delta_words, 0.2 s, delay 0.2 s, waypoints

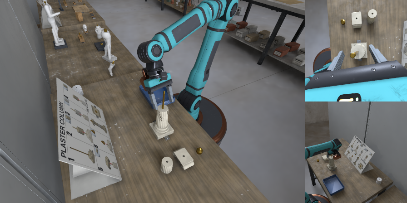R 57 527 559, 27 88 -38, -81 0 -58, 76. Camera 717, 1 68 73, 100 -2 0

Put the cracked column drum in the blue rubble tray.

R left 1 down 5 away 1
